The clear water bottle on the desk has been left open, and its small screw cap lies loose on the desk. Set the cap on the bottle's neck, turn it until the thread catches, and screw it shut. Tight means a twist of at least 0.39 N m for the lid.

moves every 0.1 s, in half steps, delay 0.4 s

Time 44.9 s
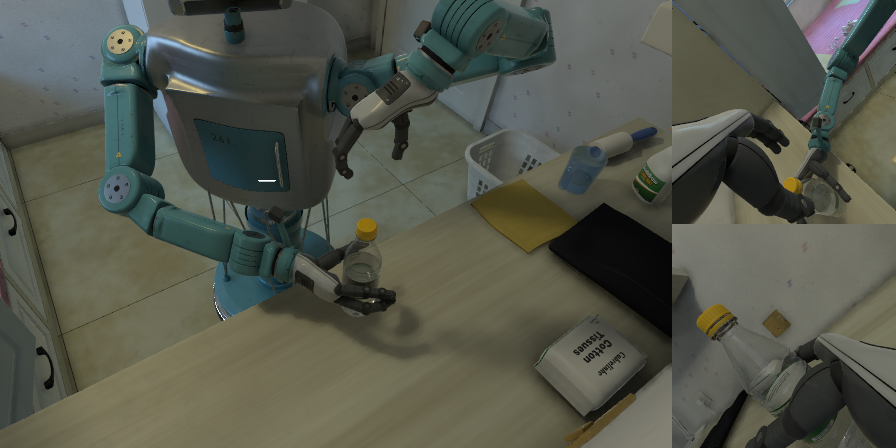C548 R521660368595502532532500405096t515488623i521606624m504606625e406662412 L516611382500600500590500543070t515496624i524411626m506411625e582592438

hold
R485498494
R467496490
R448494483
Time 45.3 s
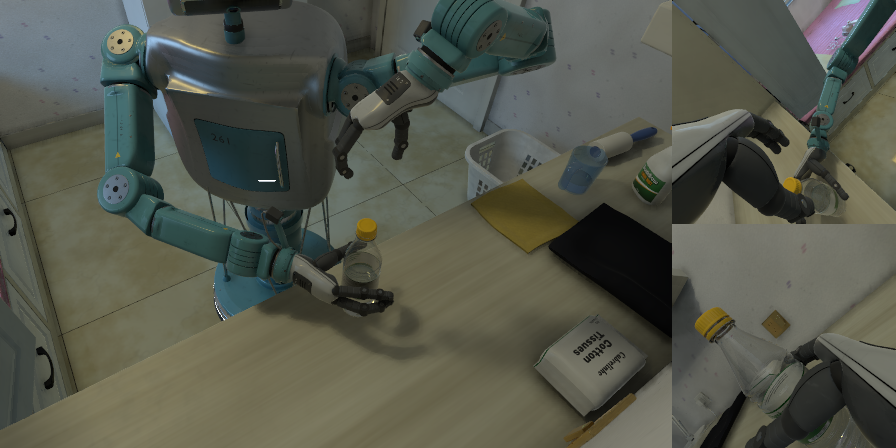C548 R521660368595502532532500405096t515488623i521606624m504606625e405662412 L516611382500600500590500543070t515496624i524411626m506411625e582592438

R435492478
R426490476e444506503
R424490475e443504505
R431492477
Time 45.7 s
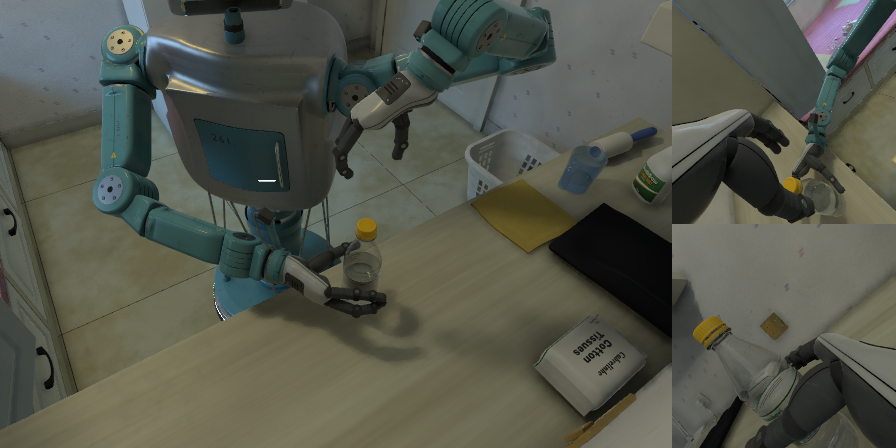C548 R515659366595502532532500405096t515488623i521606624m504606625e401663412 L516611382500600500590500543070t515496624i524411626m506411625e582592438

R443494482
R460494488
R473496491
hold
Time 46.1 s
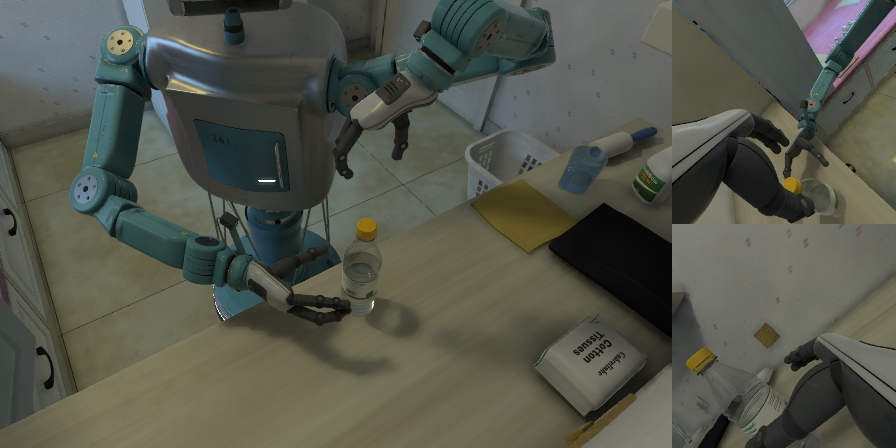C548 R500657361595503531531500405096t515488623i521606624m504606625e390664412 L516611382500600500590500543070t515496624i524411626m506411625e582592438

hold
R500500500
hold
hold
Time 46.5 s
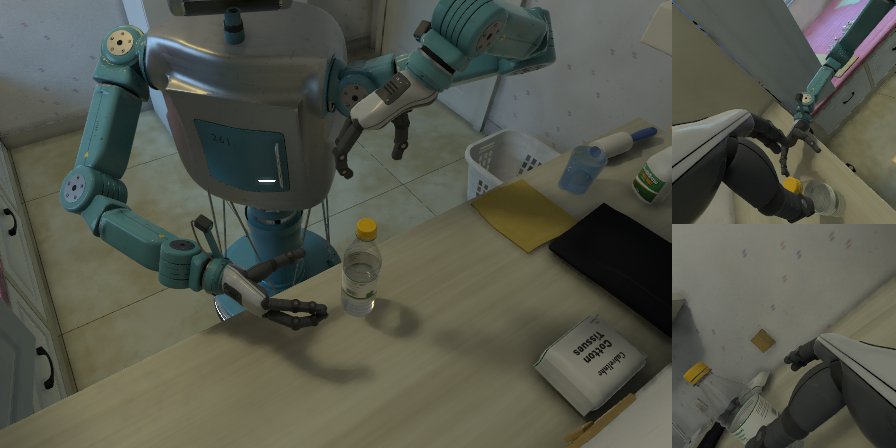C548 R493656359595503532532500405096t515488623i521606624m504606625e386665413 L516611382500600500590500543070t515496624i524411626m506411625e582592438

hold
hold
hold
hold
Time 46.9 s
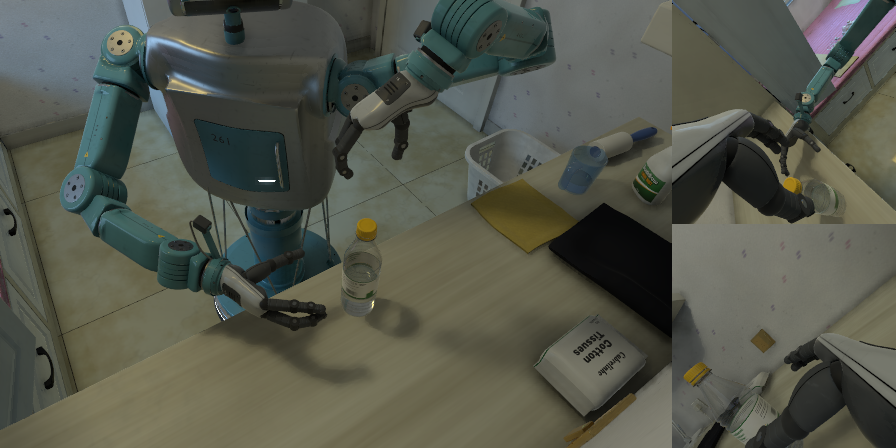C548 R493656359595502532532500405096t515488623i521606624m504606625e386665413 L516611382500600500590500543070t515496624i524411626m506411625e582592438

hold
hold
hold
hold
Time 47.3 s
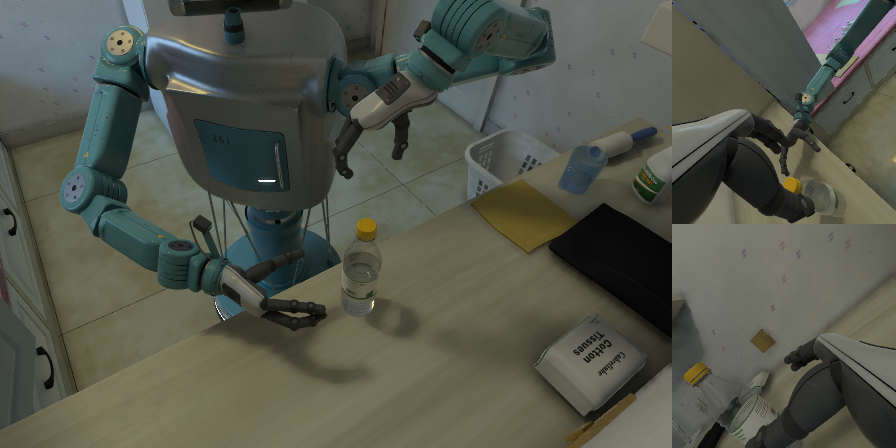C548 R493656359595502532532500405096t515488623i521606624m504606625e386665413 L516611382500600500590500543070t515496624i524411626m506411625e582592438

hold
hold
hold
hold
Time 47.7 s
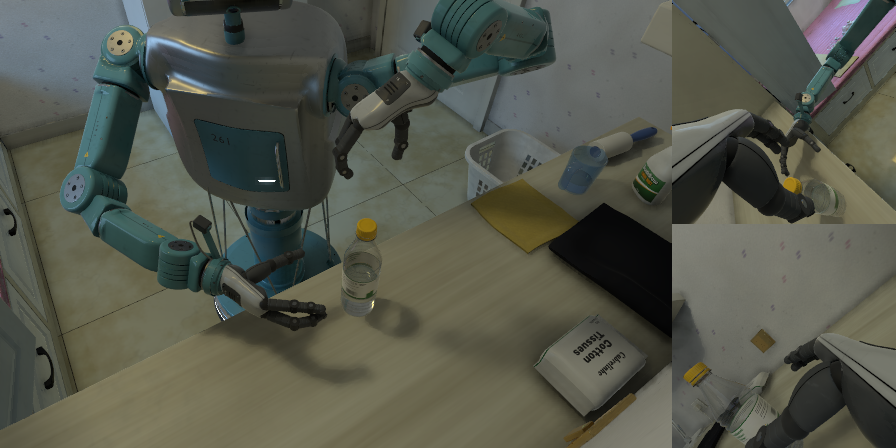C548 R493656359595502532532500405096t515488623i521606624m504606625e386665413 L516611382500600500590500543070t515496624i524411626m506411625e582592438

hold
hold
hold
hold
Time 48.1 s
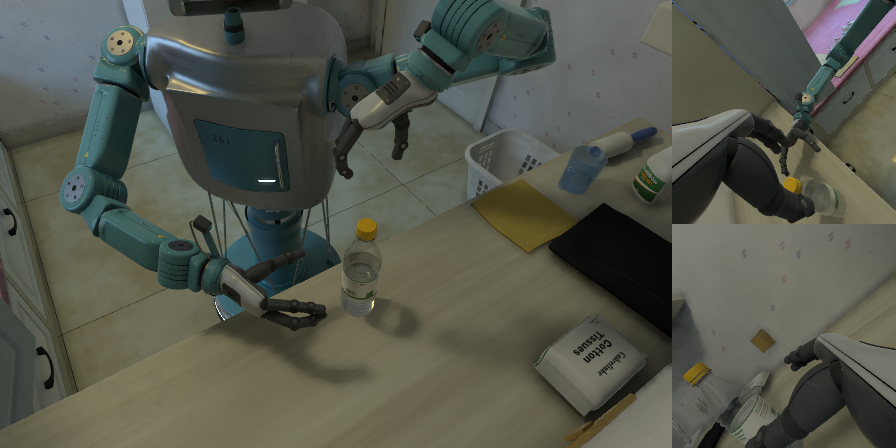C548 R493656359595502532532500405096t515488623i521606624m504606625e386665413 L516611382500600500590500543070t515496624i524411626m506411625e582592438

hold
hold
hold
hold
